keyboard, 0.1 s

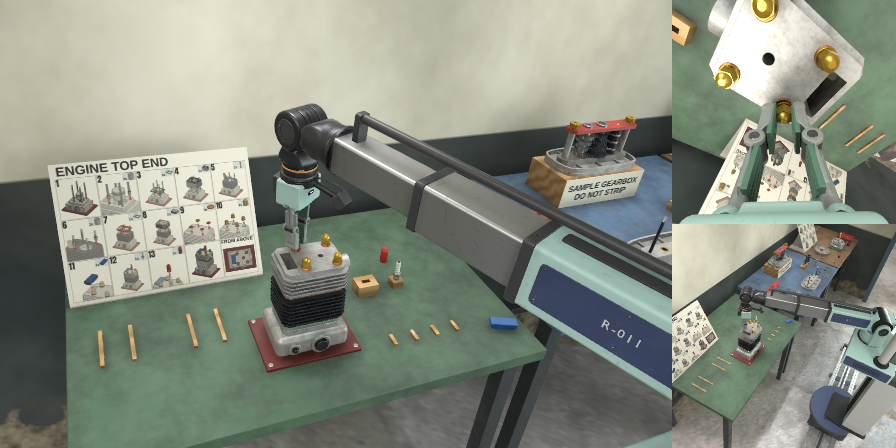R -28 619 912, 0 100 0, -50 0 -87, 14. Base. Camera 850, 4 54 84, 100 -8 0

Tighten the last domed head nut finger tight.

> x7
